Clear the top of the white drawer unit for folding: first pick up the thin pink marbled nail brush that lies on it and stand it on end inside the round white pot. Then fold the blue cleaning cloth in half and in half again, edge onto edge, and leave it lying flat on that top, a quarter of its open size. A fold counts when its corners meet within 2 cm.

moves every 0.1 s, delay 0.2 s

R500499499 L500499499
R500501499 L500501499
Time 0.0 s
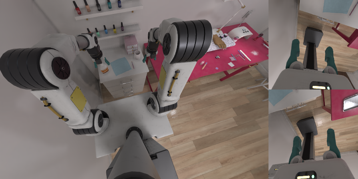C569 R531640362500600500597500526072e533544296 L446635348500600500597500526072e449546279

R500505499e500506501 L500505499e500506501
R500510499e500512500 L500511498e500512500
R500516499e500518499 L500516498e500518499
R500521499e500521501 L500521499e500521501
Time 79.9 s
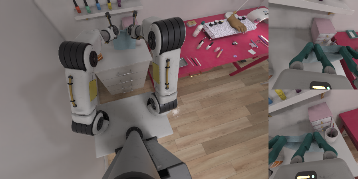C568 R495614422480546587598500522002e525548313 L469614419507546589600500493002e457557303

hold
hold
hold
hold
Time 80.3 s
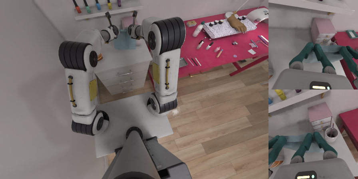C568 R495614422480546587598500522002e525548313 L469614419507546589600500493002e458557302

hold
hold
hold
hold
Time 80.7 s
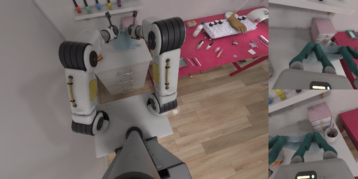C568 R495614422480546587598500522002e525548313 L469614419506546589600500493002e458557302

hold
hold
hold
hold
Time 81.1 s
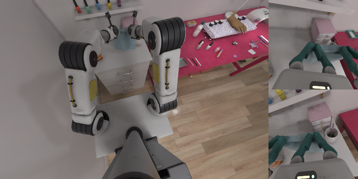C568 R495614422480546587598500522002e525548313 L469614419506546589600500493002e458557302

hold
hold
hold
hold
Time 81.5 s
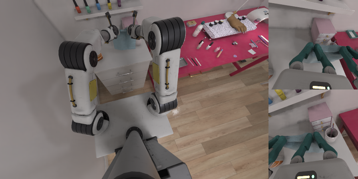C568 R495614422480546587598500522002e525548313 L469614419507546589600500493002e458557302

hold
hold
hold
hold
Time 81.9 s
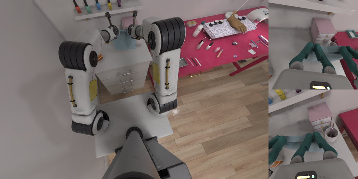C568 R495614422480546587598500522002e525548313 L469614419506546589600500493002e458557302

hold
hold
hold
hold
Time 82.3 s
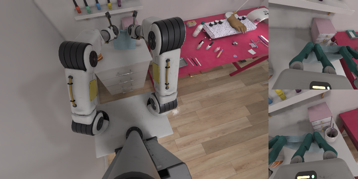C568 R495614422480546587598500522002e525548313 L469614419506546589600500493002e458557303

hold
hold
hold
hold
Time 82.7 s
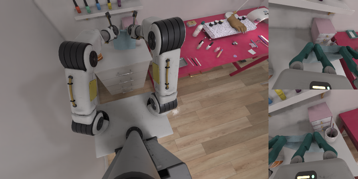C568 R495614422480546587598500522002e525548313 L469614419506546589600500493002e458557302

hold
hold
hold
hold
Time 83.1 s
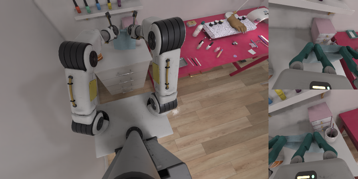C568 R495614422480546587598500522002e525548313 L469614419507546589600500493002e458557302

hold
hold
hold
hold
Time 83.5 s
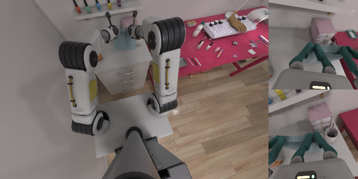C568 R495614422480546587598500522002e525548313 L469614419506546589600500493002e458557302

hold
hold
hold
hold
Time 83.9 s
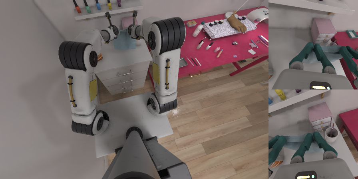C568 R495614422480546587598500522002e525548313 L469614419507546589600500493002e458557302

hold
hold
hold
hold
hold
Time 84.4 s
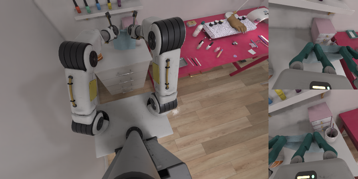C568 R495614422480546587598500522002e525548313 L469614419506546589600500493002e458557302

R499502501 L499502501
R498506503 L499505503
R498508504 L498508504
R499508503 L498508503
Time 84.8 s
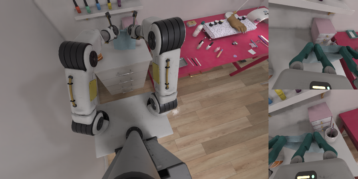C568 R494615422480546587598500522002e525548314 L469614419506546589600500493002e457557303

R499507501 L498508502
R499508500 L499508500
R499509499 L500510499
R499509497 L499511497
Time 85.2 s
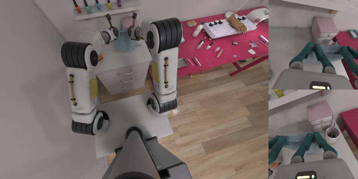C568 R494618424480546587598500522002e524550316 L469618421506546589600500493002e457560305

R500510493 L500510494
R500510490 L500509490
R501509488 L501509488
R501509487 L501510488
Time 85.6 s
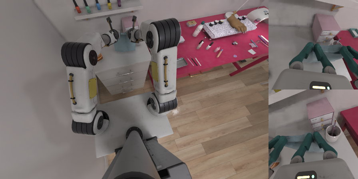C568 R494623423481546587598500522002e524551318 L468623420506546589600500493002e455561306

R501510487 L501510488
R500511487 L501510487
R501511487499500500500 L501509486499500500500
R501510487 L501509485
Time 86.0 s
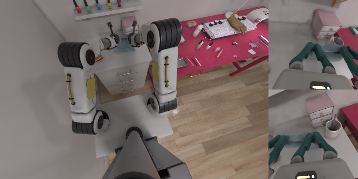C568 R494627418480545587598500522002e524551318 L469627416506546589600500493002e453560306

R502510486499500499500 L501510486499500500500
R501510486 L501511487499500500500
R501510486499500500500 L500511486
R501511486 L500511486499500500500
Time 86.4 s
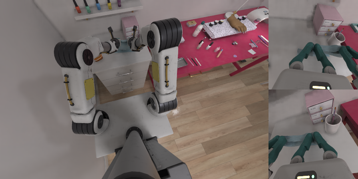C568 R494632413481546586597499522002e524551317 L469631411506547588600500493002e453558305

R501510487499500500500 L500511487
R501510487 L501512487
R501511488 L501511487499500500500
R501512488499500500500 L502511488
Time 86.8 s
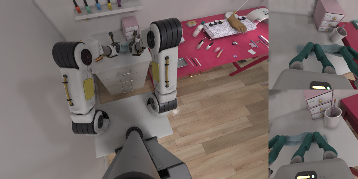C568 R495636408481547586598500522002e524551317 L469636405506548588600500493002e452558304

R501511489 L502510488
R501510489 L501510488
R500508489 L501509489499500500500
R499508490499500499500 L501510490
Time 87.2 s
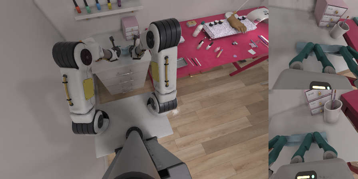C568 R495641403481548585597500522002e524551318 L470641401506549587600500493002e452558304

R500508490 L501510491
R500508491 L501509491
R501508492 L501507492
R501508493 L501507492499500500500
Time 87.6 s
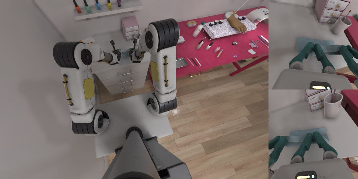C568 R495645400481549585598499522002e523552319 L470645397506549587600500493002e452559305

R501507494499500500500 L500506493
R500506494 L500505494
R500503496
hold
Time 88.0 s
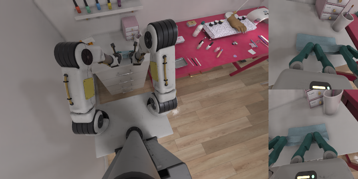C568 R496649397481550585598499522002e523553320 L471649394506550586600500493002e452559306

hold
hold
hold
hold
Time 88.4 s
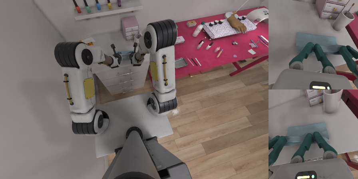C568 R496650396481550584598499522002e523554320 L471649393506550586600500493002e452560306

hold
hold
hold
hold
hold
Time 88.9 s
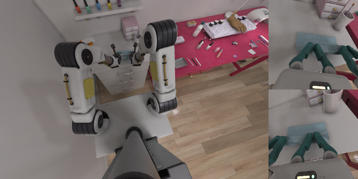C568 R496650396481550584598499522002e523554320 L471649393506550586600500493002e452560306

hold
hold
hold
hold
hold
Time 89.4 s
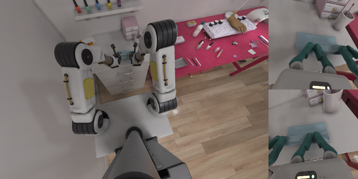C568 R496650396481550584598499522002e523554320 L471649393506550586600500493002e452560306

hold
hold
hold
hold
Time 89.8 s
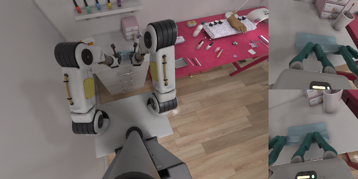C568 R496650396481550584598499522002e523554320 L471649393506550586600500493002e452560306

hold
hold
hold
hold
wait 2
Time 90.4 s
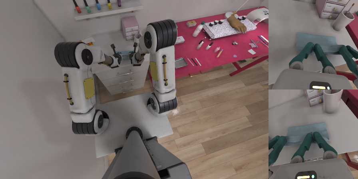C568 R496650396481550584598499522002e523554320 L471649393506550586600500493002e452560306

hold
hold
hold
hold
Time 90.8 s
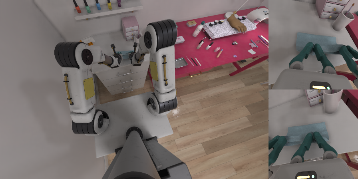C568 R496650396481550584598499522002e523554320 L471649393506550586600500493002e452560306

hold
hold
hold
hold
hold
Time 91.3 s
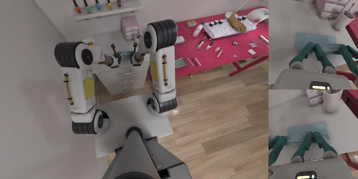C568 R496650396481550584598499522002e523554320 L471649393506550586600500493002e452560306

hold
hold
hold
hold
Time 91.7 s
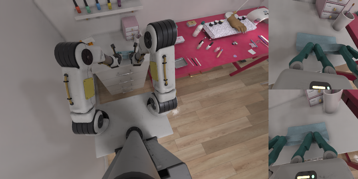C568 R496650396481550584598499522002e523554320 L471649393506550586600500493002e452560306

hold
hold
hold
hold
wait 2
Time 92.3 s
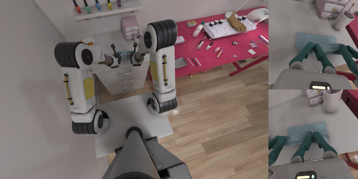C568 R496650396481550584598499522002e523554320 L471649393506550586600500493002e452560306

hold
hold
hold
hold
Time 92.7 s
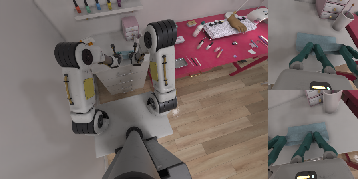C568 R496650396481550584598499522002e523554320 L471649393506550586600500493001e452560306

hold
hold
hold
hold
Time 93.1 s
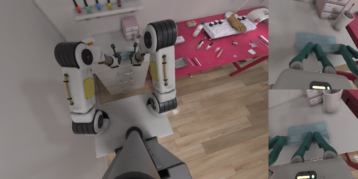C568 R496650396481550584598499522002e523554320 L471649393506550586600500493002e452560306

hold
hold
hold
hold
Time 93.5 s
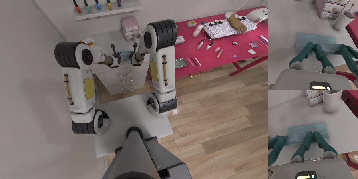C568 R496650396481550584598499522002e523554320 L471649393506550586600500493001e452560306

hold
hold
hold
hold
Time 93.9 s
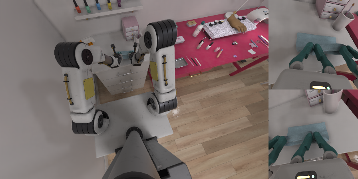C568 R496650396481550584598499522002e523554320 L471649393506550586600500493002e452560306

hold
hold
hold
hold
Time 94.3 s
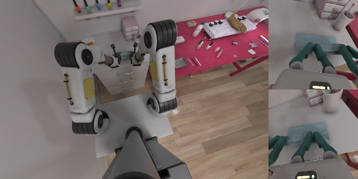C568 R496650396481550584598499522002e523554320 L471649393506550586600500493002e452560306

hold
hold
hold
hold
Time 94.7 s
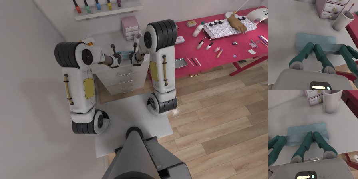C568 R496650396481550584598499522002e523554320 L471649393506550586600500493002e452560306

hold
hold
hold
hold
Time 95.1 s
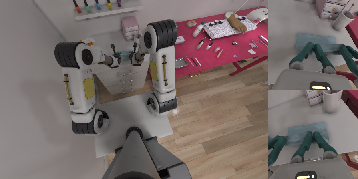C568 R496650396481550584598499522002e523554320 L471649393506550586600500493002e452560306

hold
hold
R499495501501500500500 L499495502501500500500
R498491503502500500500 L498491504502500500500
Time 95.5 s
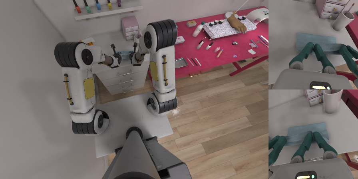C568 R496650396481550584598499522002e523554320 L471649393506550586600500493002e452560306

R498488505502500501500 L497488506502500500500
R498486507503500501500 L497486507503500500500
R498485508503500501500 L497485508503500500500
R497484509504500501500 L497485508504500500500
